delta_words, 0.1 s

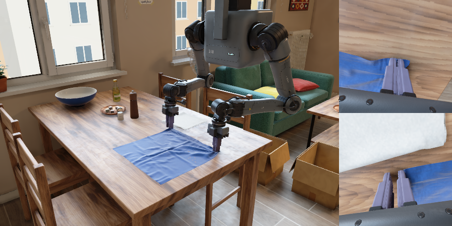R -10 640 1466, -4 100 -4, 63 -1 -78, 13. L 216 644 1186, -5 100 -4, 62 0 -78, 2. Base. Camera 658, -1 36 93, 100 2 0

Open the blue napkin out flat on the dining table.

R right 8 up 17 near 12 tipnear 1 tipleft 1 L down 3 tipaway 0 close 2 B500500500
